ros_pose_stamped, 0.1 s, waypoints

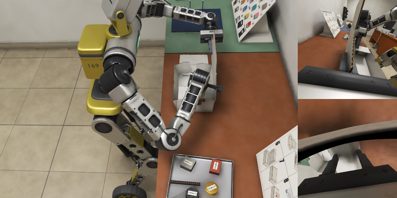R 365 -25 89, 0 37 -93, 1 -93 -37, 58. L 435 200 165, 3 -98 -21, -100 -2 -3, 3. Base. Camera 298 -1066 1221, -11 67 -74, 99 8 -7
right_pose: {position: {x: 0.3647, y: -0.0255, z: 0.0890}, orientation: {x: -0.982, y: -0.003, z: -0.002, w: 0.187}}
right_gripper: {position: 0.0583}
left_pose: {position: {x: 0.4349, y: 0.2001, z: 0.1653}, orientation: {x: 0.548, y: -0.550, z: 0.458, w: 0.433}}
left_gripper: {position: 0.0025}
base: {forward: 0.0000, left: 0.0000, turn_left: 0.000}

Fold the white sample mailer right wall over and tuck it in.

right_pose: {position: {x: 0.3653, y: -0.0273, z: 0.0913}, orientation: {x: -0.985, y: -0.002, z: -0.001, w: 0.175}}
right_gripper: {position: 0.0611}
left_pose: {position: {x: 0.4353, y: 0.2004, z: 0.1652}, orientation: {x: 0.548, y: -0.549, z: 0.458, w: 0.434}}
left_gripper: {position: 0.0000}
